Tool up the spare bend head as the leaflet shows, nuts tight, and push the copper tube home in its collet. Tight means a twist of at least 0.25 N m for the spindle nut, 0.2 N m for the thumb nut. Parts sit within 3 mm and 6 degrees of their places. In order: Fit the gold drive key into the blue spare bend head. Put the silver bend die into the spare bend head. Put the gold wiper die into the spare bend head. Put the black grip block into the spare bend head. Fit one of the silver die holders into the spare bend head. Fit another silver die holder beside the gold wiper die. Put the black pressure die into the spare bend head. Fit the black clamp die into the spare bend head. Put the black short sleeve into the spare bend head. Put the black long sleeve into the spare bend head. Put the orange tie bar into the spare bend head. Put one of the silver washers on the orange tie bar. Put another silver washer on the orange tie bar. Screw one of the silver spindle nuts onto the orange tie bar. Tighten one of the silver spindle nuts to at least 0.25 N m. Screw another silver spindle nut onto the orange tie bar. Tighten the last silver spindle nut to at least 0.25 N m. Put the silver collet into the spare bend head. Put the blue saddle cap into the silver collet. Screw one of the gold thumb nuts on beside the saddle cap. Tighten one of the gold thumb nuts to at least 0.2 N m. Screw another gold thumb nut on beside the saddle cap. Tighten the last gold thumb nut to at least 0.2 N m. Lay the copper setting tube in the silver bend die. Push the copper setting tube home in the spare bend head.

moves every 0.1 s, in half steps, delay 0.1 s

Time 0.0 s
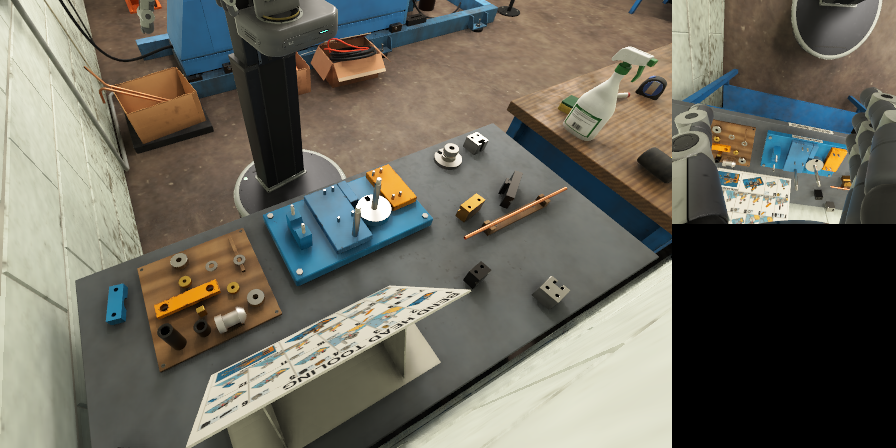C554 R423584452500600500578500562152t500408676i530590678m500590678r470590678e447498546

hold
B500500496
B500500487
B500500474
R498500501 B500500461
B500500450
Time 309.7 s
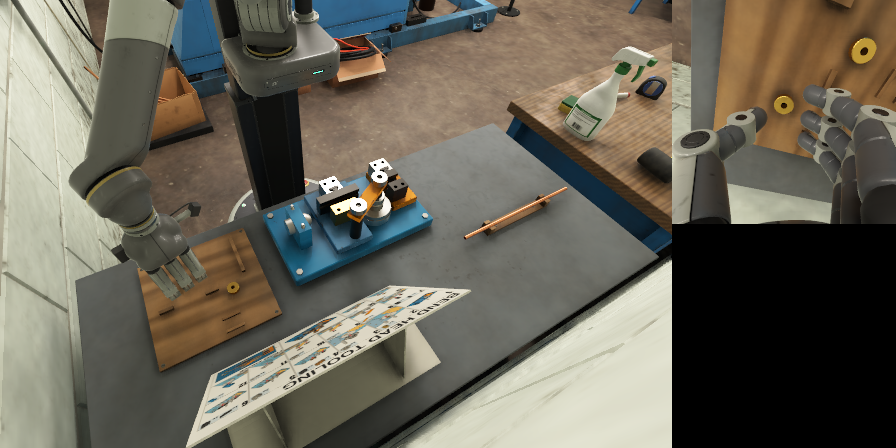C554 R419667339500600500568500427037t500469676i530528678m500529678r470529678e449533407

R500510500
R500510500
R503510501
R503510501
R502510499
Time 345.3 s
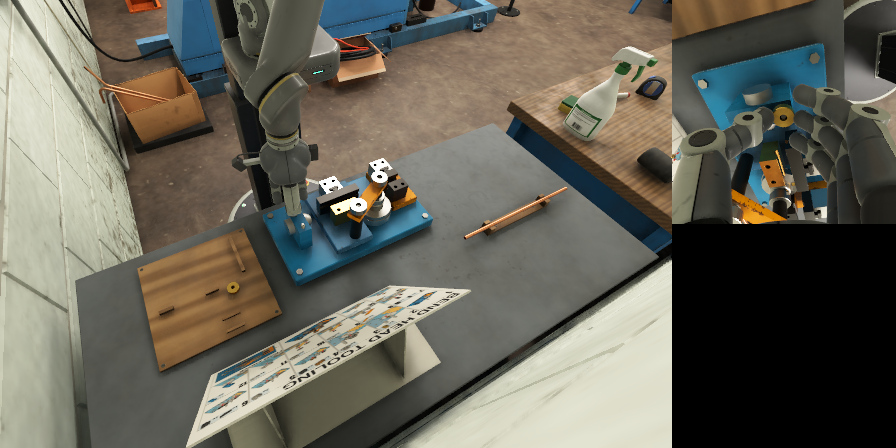C554 R479651375501600499510501600021t500477676i530518677m500521678r470518677e508518445

R501502502501590502500t500509498r500499500e567546507
R499502503501572502500t500508498e570554508
R500502504502546499500t500506498m500493498e556548504
R502504504502518499500t500505498i500501500m500494498r500501500
Rt500504499
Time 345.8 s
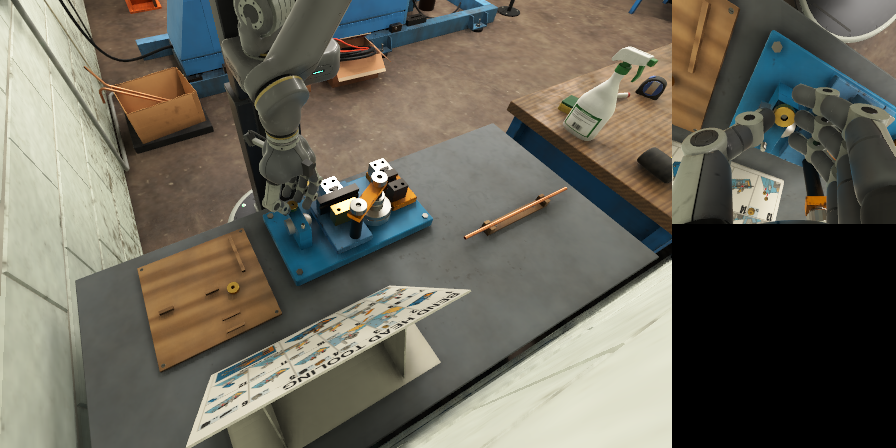C554 R479651375500600499562500578021t500477676i530517677m500522679r470517677e523528447

Rt500504499r500502501
hold
Rt500502499m500497499r500501500
R499504503500500500500t500501500m500501500r500499499e510510502
R499498503t500499500i500501500m500502500r500501499e515514503
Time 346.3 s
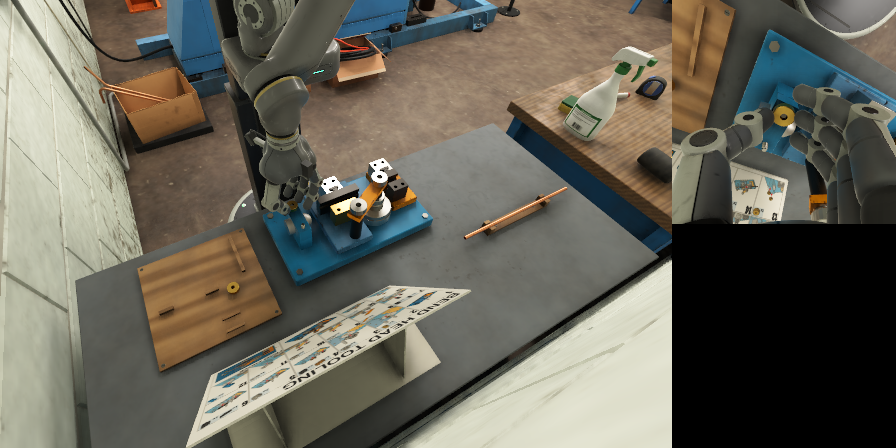C554 R479651375500600499562501578022t500477676i530518677m500523679r470518677e524529447

R500486504t500497500i500503500m500503500r500503500e511508508
R499478503t500496500i500505500m500504500r500504500e513506511
R500472500t500494500i500508501m500505500r500507501e517512511
R502478499r500506501e516512509
Ri500505501r500505501e506508503
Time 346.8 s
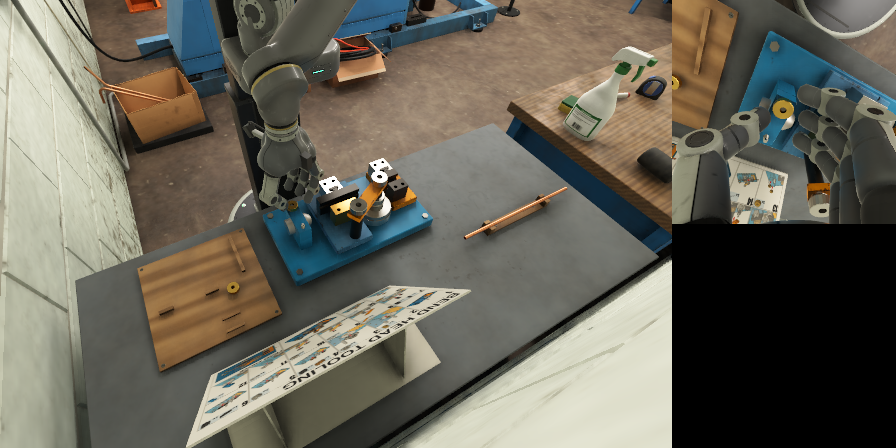C554 R479645376500600499562501578033t500471676i530525678m500528679r470525677e528532450

R498498501r500503501
Ri500502500
hold
Rt500497501i500506501m500503501r500506501
Rt500482505i500522504m500517504r500523504
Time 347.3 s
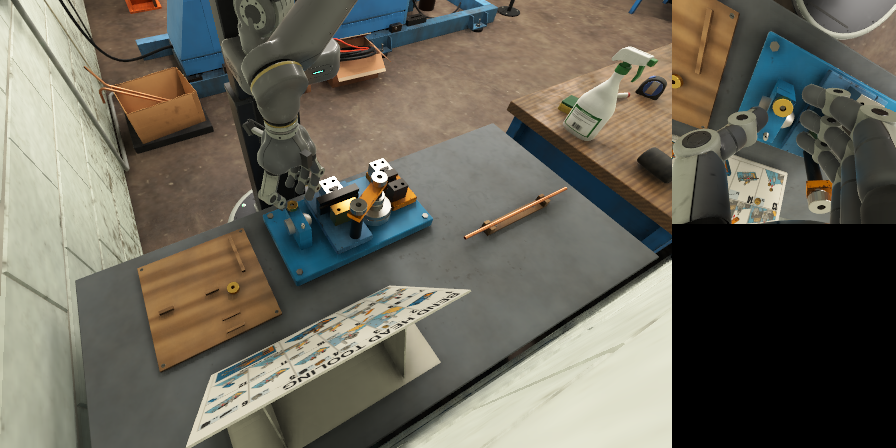C554 R479645376500600499562500578036t500469676i530529678m500529679r470528678e528532450

Rt500459505i500555502m500538504r500563499
Rt500445499i500580484m500552499r500576487
Rt500454495i500571475m500542496r500563480
Ri500542478m500526495
Rt500487496i500517488m500511497r500516489
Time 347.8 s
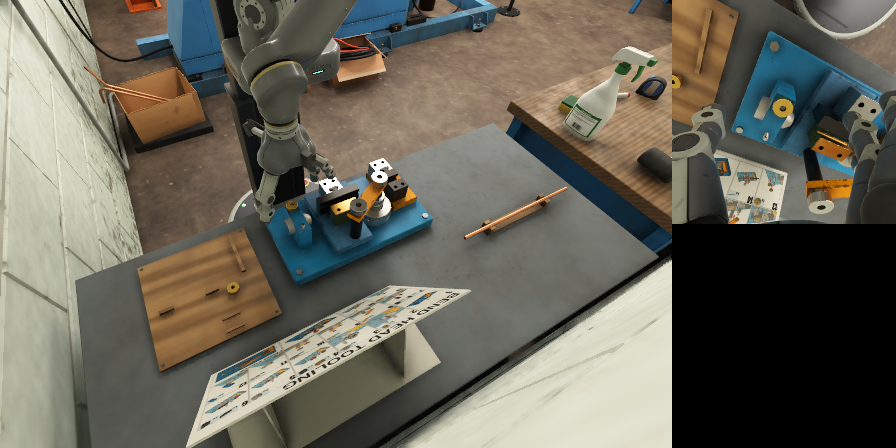C554 R479645376500600499562500578150t500413678i530619662m500586680r470613666e528532450

Rt500494498i500506495r500511491
Rt500497499
R500500500500488500500t500507500m500492500r500505496
R500500500502466499500t500512500m500489500
R500500500502448499500t500511499m500489499
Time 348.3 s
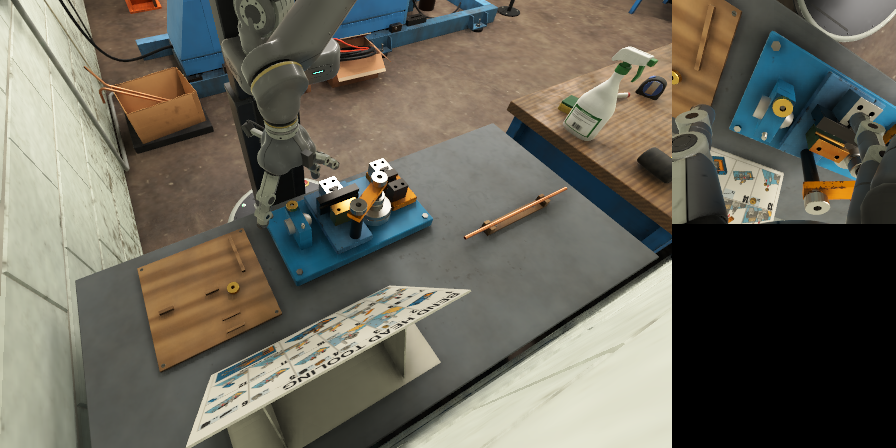C554 R479645376500600500552500585144t500415677i530624657m500582679r470625657e526530450

R499500498502438499500t500509499m500490499
R500500500503428501500t500507499m500489499
R500500500503422501500t500507500m500488500
R500500500502416499500t500507500m500488500
R500500500502412499500t500507500m500487500
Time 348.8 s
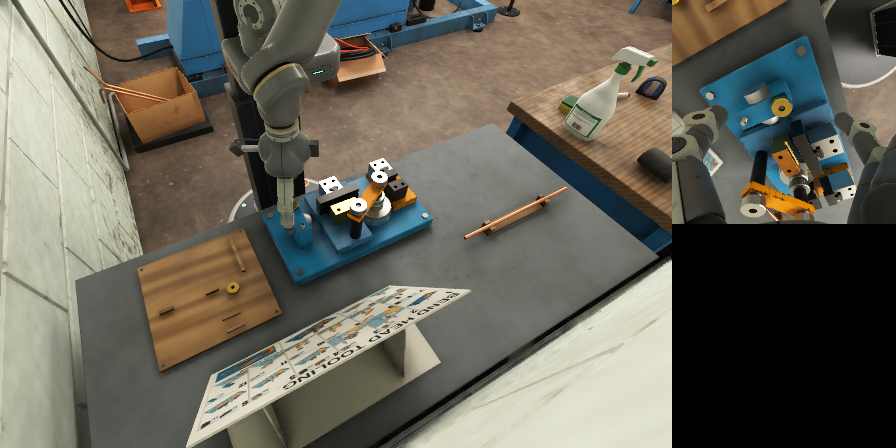C554 R479645376500600502474498596112t500428676i530624657m500563678r470625657e515521448

R500500500503408501500t500508500m500488500
R500500500504404503500t500508500m500488500
R500502500503402501500t500509499m500488500
R500502500501400502500t500509500m500488500
R500500500501400502500t500510500m500488500
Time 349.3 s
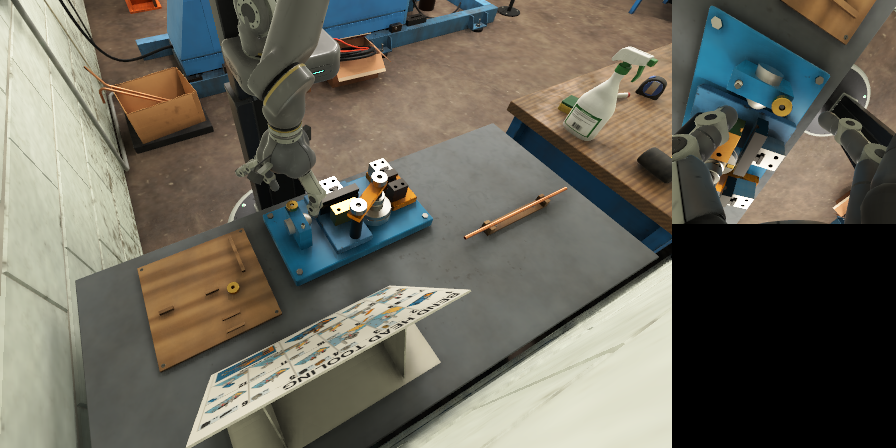C554 R479646375496600503410495542085t500438676i530624657m500546678r470625657e503513447

R501500502501400502500t500510500m500488500
R500500500499402503500t500510500m500488500
R500500500499406503500t500509500m500488500
R500500500499410503500t500512500m500495500
R500500500499414503500t500512500m500495500
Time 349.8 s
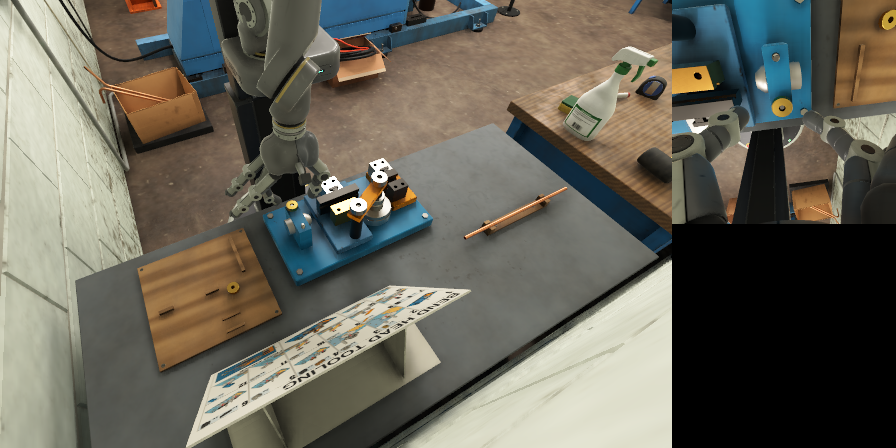C554 R480646376493600496418492444053t500454676i530624657m500530678r470625657e492507448

R499500503498420501500t500512500
R499500503498428501500t500512500
R498500501498436501500t500512500
R500500500497444499500t500503499i500499500m500494499r500499501
R500508500499460498500t500509497i500496503m500483495r500494505
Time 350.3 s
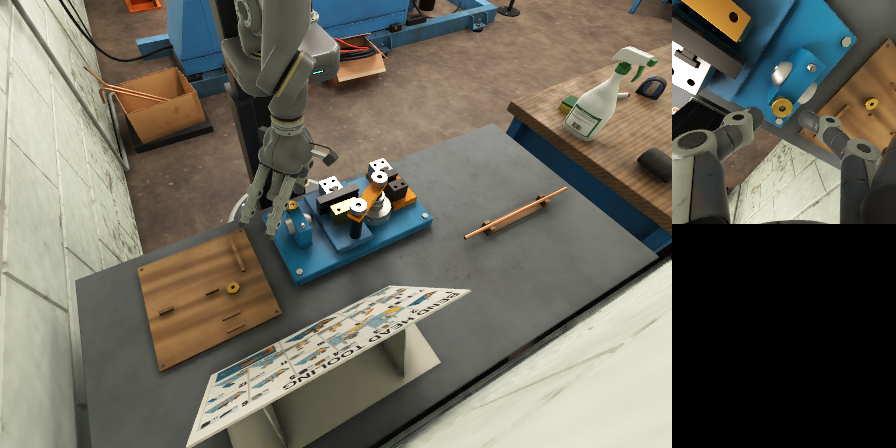C554 R480646376496600491464490407035t500467676i530624658m500526678r470624657e482504449

R498522501500480500500t500502500i500501499m500498500r500500499
R500530500500492500500t500509499i500498502m500493498r500497502
R502526499500496500500t500501501i500502498m500510502r500504497
R500516500m500508502r500503498
Rm500510503
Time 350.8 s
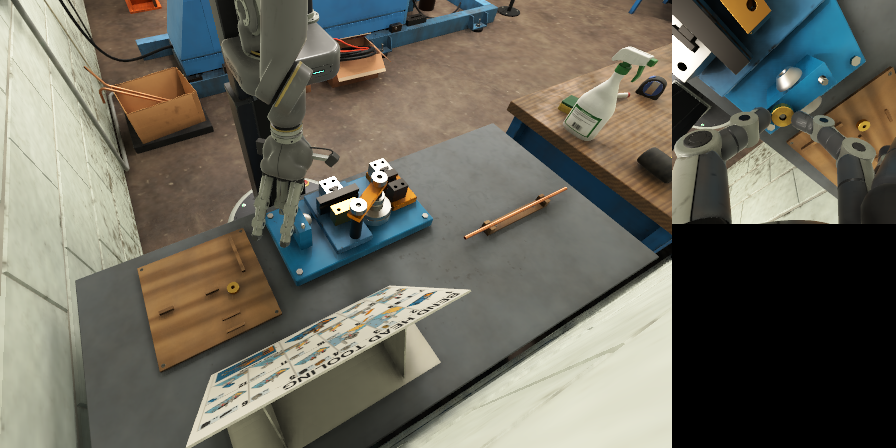C554 R480652376497600491474490404029t500472675i530624657m500525678r470625657e483506445

hold
Rm500501500
hold
R500500500500506500500t500508501m500491500
R497498499500518500500t500511500m500488500
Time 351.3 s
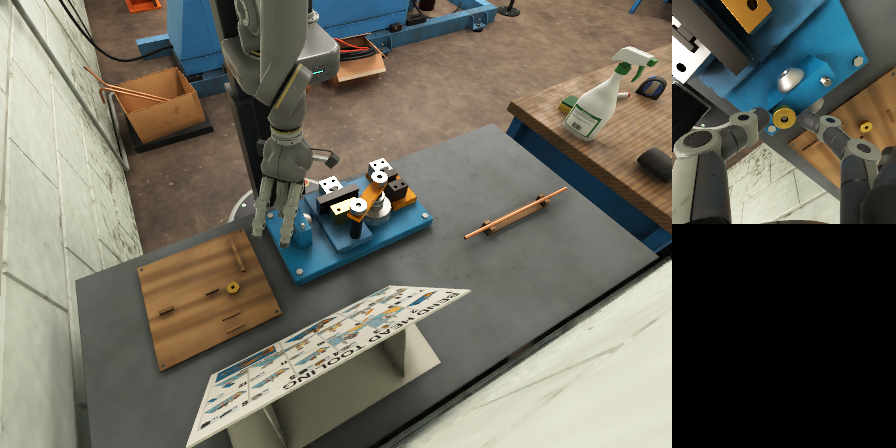C554 R480652376497600491472490404029t500473676i530624657m500526678r470625657e483506444

R497496499500518500500t500508500m500492500
Rt500506497i500499502m500490496r500498502
R499500498500502500500t500516493i500496504m500475488r500494505
Rt500525488i500493506m500462479r500493506
Rt500525488i500493506r500492506
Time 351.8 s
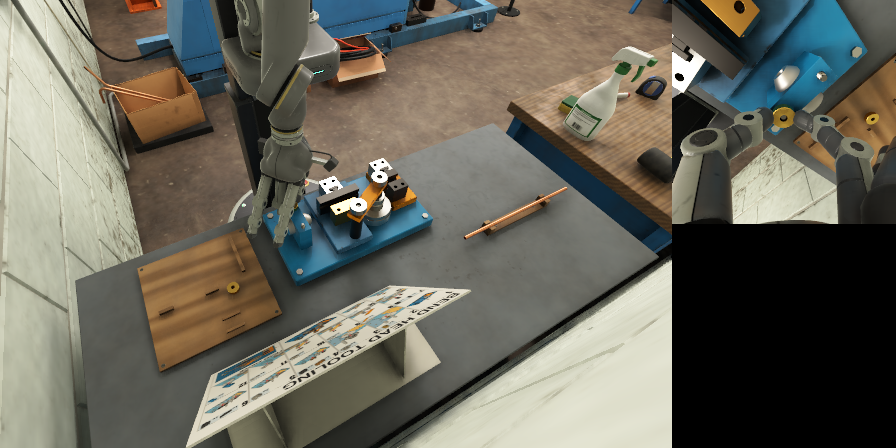C554 R479652376496600491464491407019t500477676i530621660m500520678r470620661e484506444

Rt500527488i500492506m500462480r500492506
Ri500492506r500492506
Ri500492506r500492505
R497498499498504501500i500492505r500492505
R499498498498528501500i500492505r500492505
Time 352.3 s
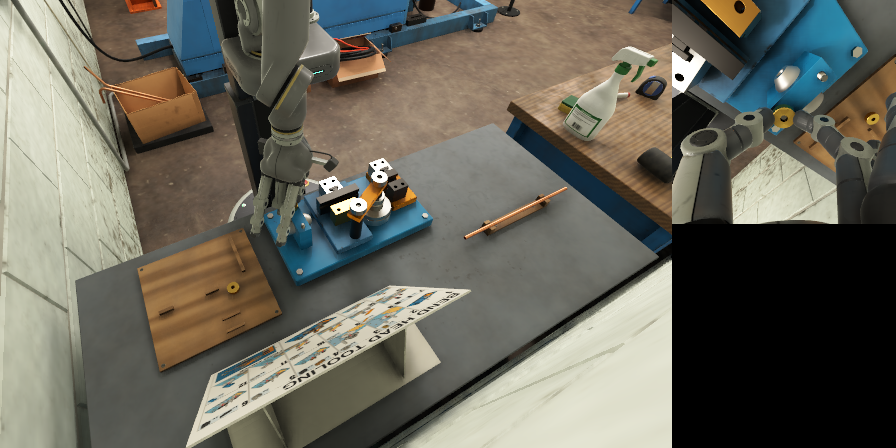C554 R479652376496600491463490407019t500478676i530609669m500520678r470608670e484506445

R499498498499554498500i500493504r500492505
R499498498499580498500i500492504r500492504
R500500500500500500500
Ri500495503
Ri500495502r500496501
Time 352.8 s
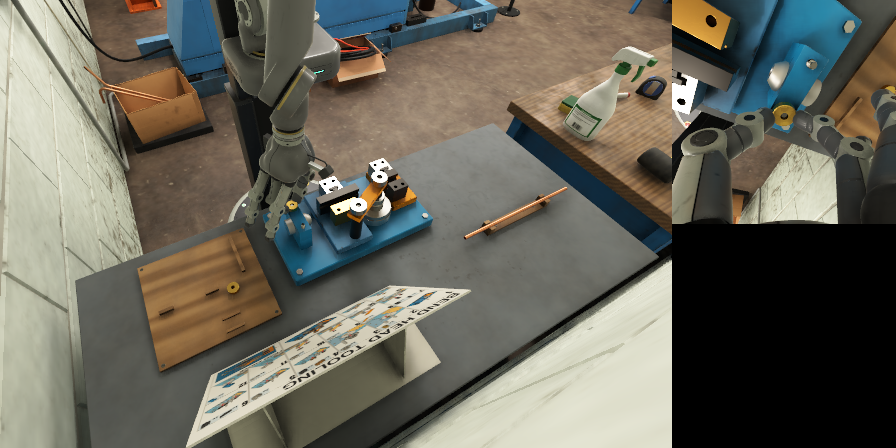C554 R479652377495600492446491417018t500478675i530599675m500519678r470598675e487507445

hold
hold
R504500495500502500500
R508498494500520500500
R509496491498538501500
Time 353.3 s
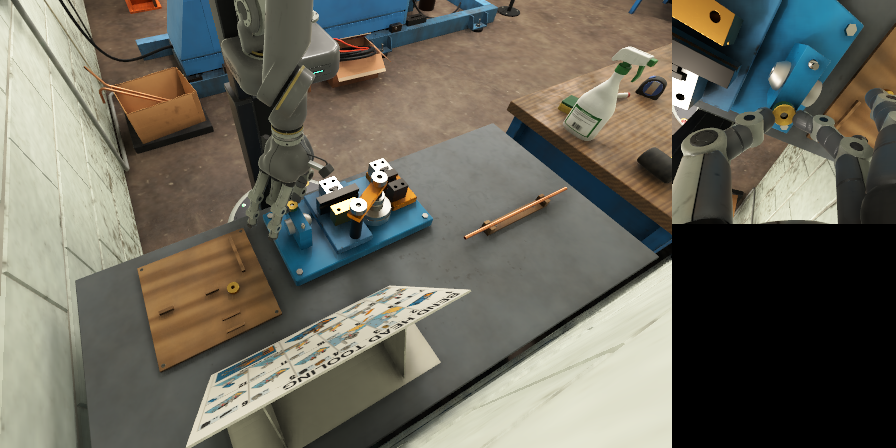C554 R479652377494600493439491421018t500478675i530595676m500519678r470594676e488508445

R509496491498546501500
R511496490498544501500
R510496488498528501500
hold
hold
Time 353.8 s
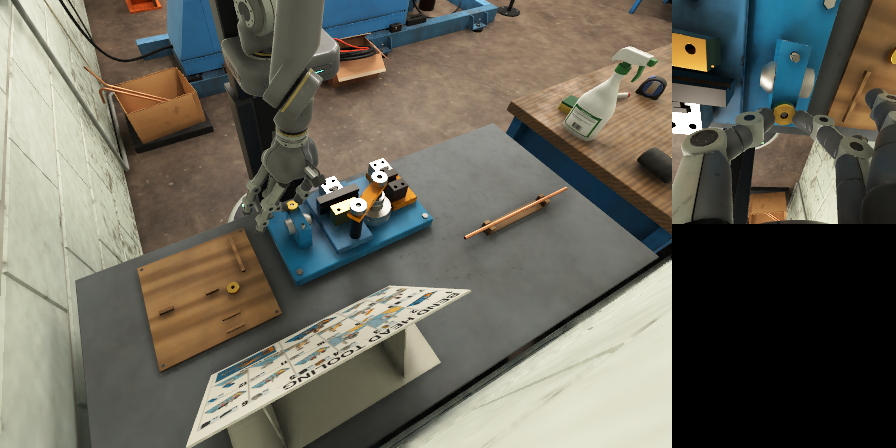C554 R479652377491599495419490442018t500478675i530595676m500519678r470594676e494510445

R507482487t500520492m500470486
R507470487t500507498m500489497
R508472489497502499500t500499500m500501500
Rt500492501i500504498m500513503r500504498
Rt500487502i500515492m500518503r500515493
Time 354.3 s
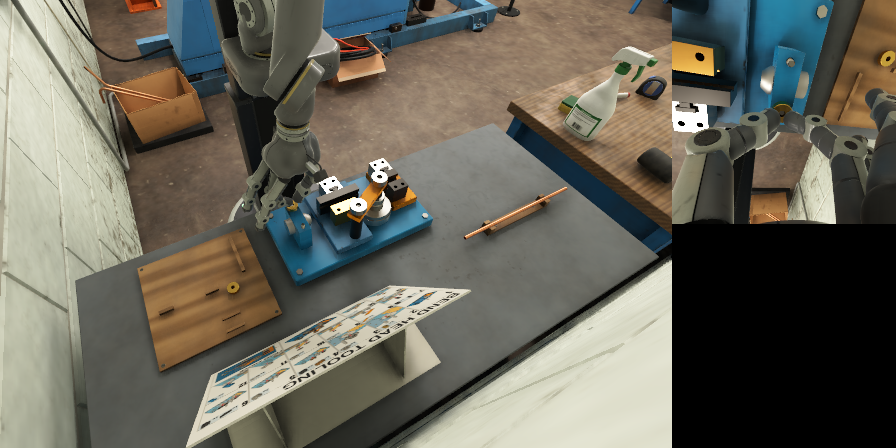C554 R480648375491599494419490443013t500480675i530595676m500516677r470595676e493508448

Rt500490501i500520489r500522488
Ri500519488r500519488
Ri500514490r500515489
Ri500509493m500502501
Rt500490503i500501499m500510503r500501499
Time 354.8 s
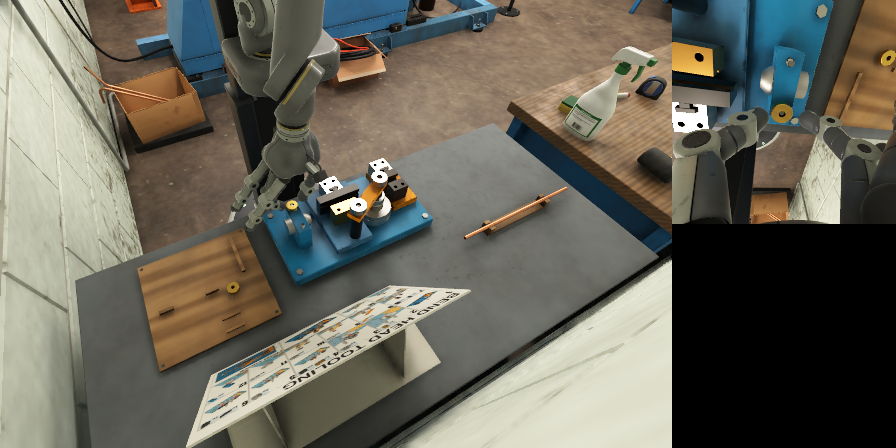C554 R480648375491599494419490443034t500470676i530621660m500528678r470621660e493508448

Rt500470507i500488509m500529506r500487509
Rt500450504i500476515m500543503r500476515
Rt500447497i500474515m500551497r500474515
Rt500465495i500481510r500481510
Rt500481494
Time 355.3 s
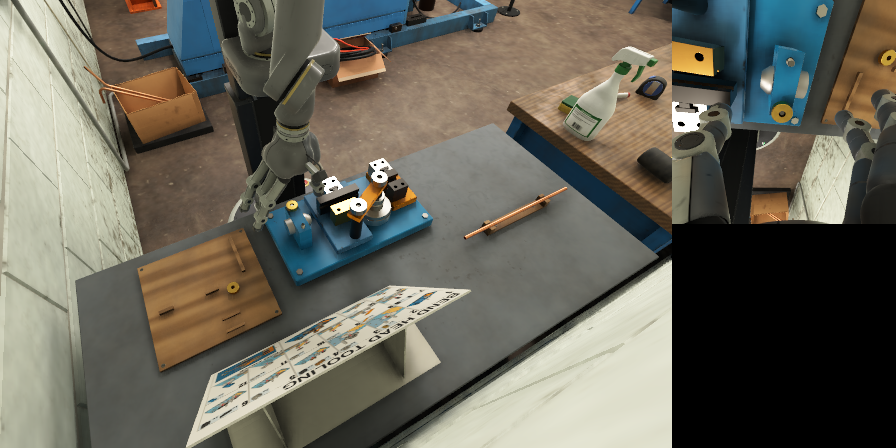C554 R480648375491599494419490443145t500416679i530594677m500584680r470594676e493508448

Rt500490496m500506498
hold
R500496500500498500500t500501499i500495500m500497499r500495500
R499476498502490499500t500511499i500488499m500489499r500488500
R495456496502478499500r500489500
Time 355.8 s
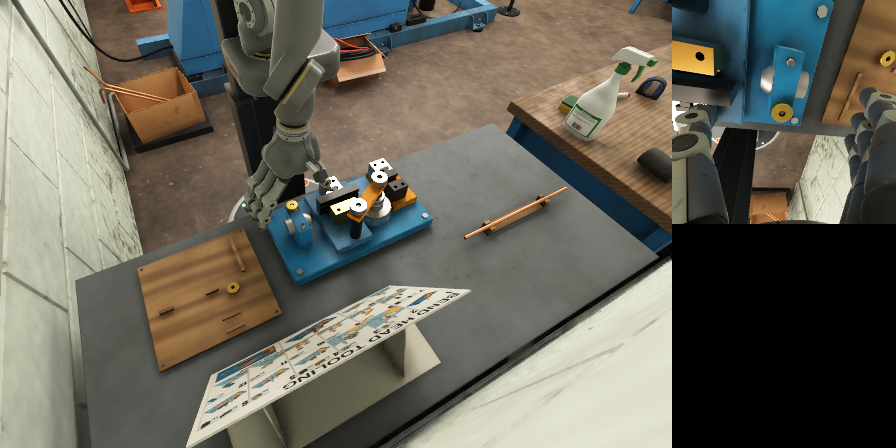C554 R480646375492600494421490440148t500412677i530584679m500584679r470584679e492507449

R484456483504464500500t500510499i500490499m500489499r500489499
R473472467507452501500t500508500i500488500m500489500r500489500
R460504446509442500500t500507500i500487500m500488500r500489500
R450532436506438499500t500507500i500487500m500488500r500488500
R447544431505438497500t500507500i500488500m500488500r500488500
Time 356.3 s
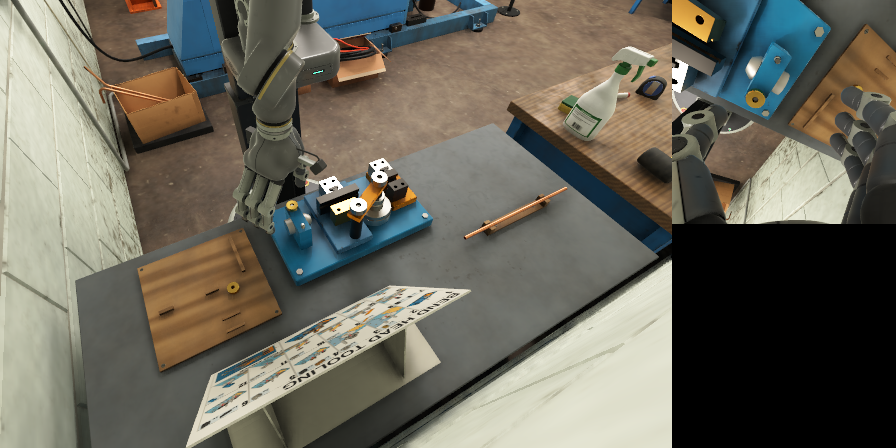C554 R472643365494600497458495409117t500426676i530565678m500566678r470566678e484508441

R447546431505438497500t500508500i500487500m500488500r500488500
R448546432504438498500t500508500i500487500m500488500r500488500
R448546432503438496500t500509499i500488500m500488500r500488500
R448546432503440496500t500510499i500488500m500488500r500488500
R448546432501444497500t500511500i500488500m500488500r500488500
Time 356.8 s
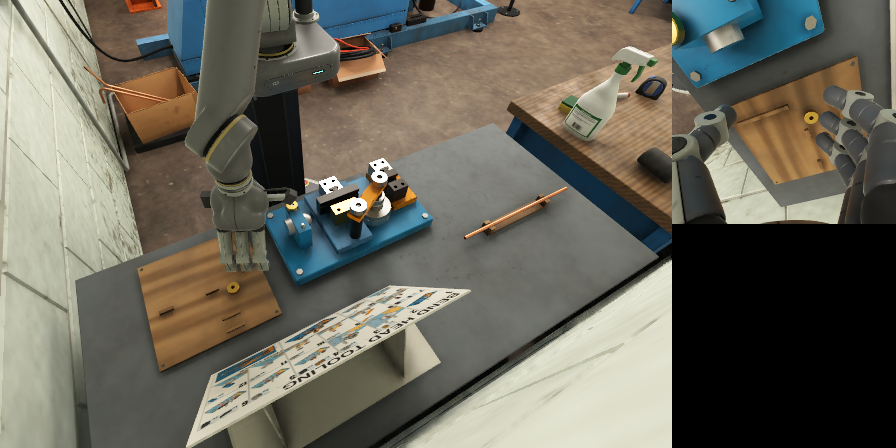C554 R457655346498600500517500401087t500437676i530547678m500548678r470548678e472521418

R455542440501454497500t500512500i500488500m500488500r500488500
R463538452499466498500t500511500i500488500m500488500r500488500
R477536469499476498500t500512500i500490500m500489500r500488500
R488534486499484498500t500512500i500495500m500495500r500495500
R495520496497492499500t500512500i500497500m500496500r500496500
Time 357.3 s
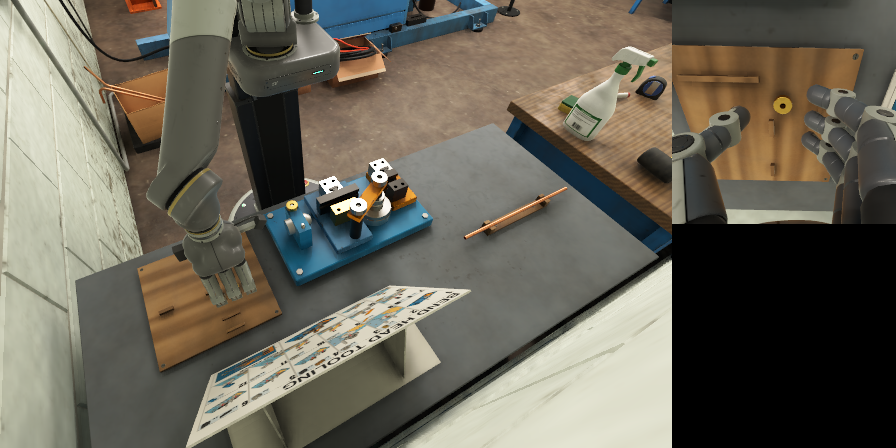C554 R448666335500600501547501412055t500453676i530531678m500531678r470531678e463533407

Rt500512500r500498500
Rt500512500m500498500
R502500499t500505499i500496499m500496499r500496499
Rt500503500i500499500m500499500r500499500
Rt500505499i500498500m500498500r500498500
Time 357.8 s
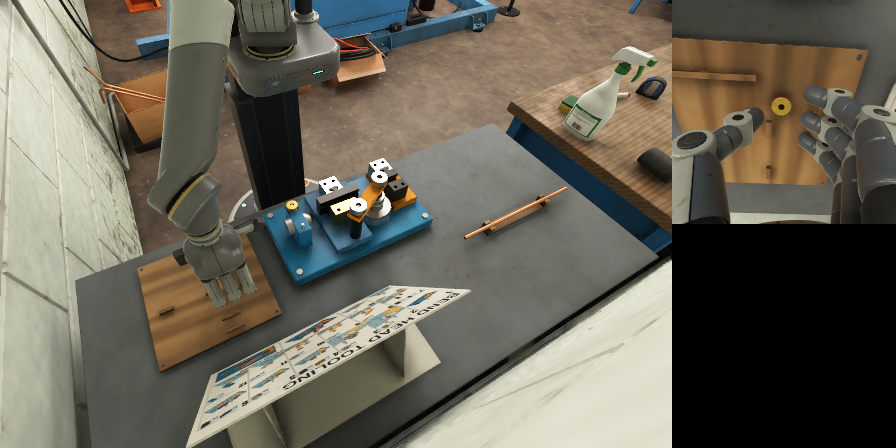C554 R448667334500600500547500412039t500466676i530528677m500528678r470528678e463533407

R500502500t500503500i500501500m500501500r500501500
R500508500t500504499i500498500m500498500r500498500
R500510500t500500501i500501500m500501500r500501500
R498510501
R498508501
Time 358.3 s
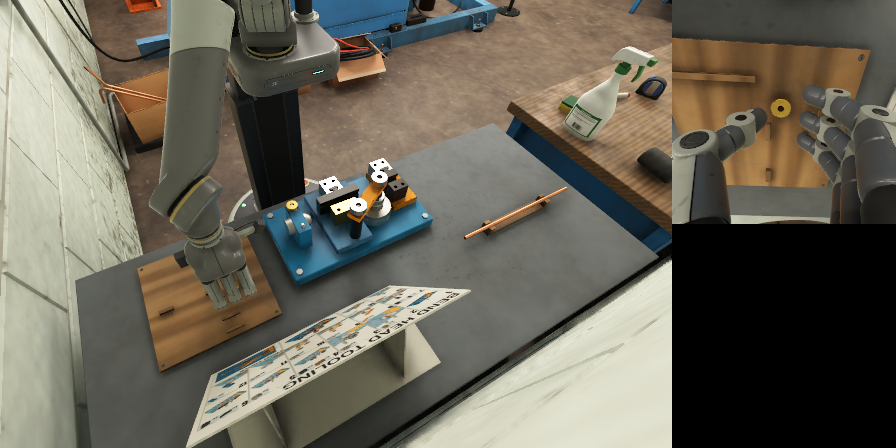C554 R448669334500600500547500412036t500469676i530528678m500528678r470528678e463534406

R499508503
R500508500
R500508500
R500510500
R498510501
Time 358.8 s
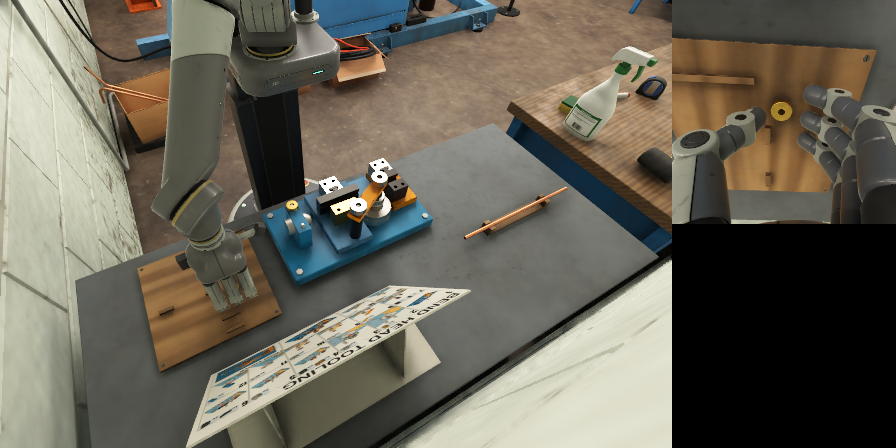C554 R448672335500600500547500412037t500468676i530529678m500529678r470529678e463535405

R498508501
R500508500
R501510502
R500510500
R498510501
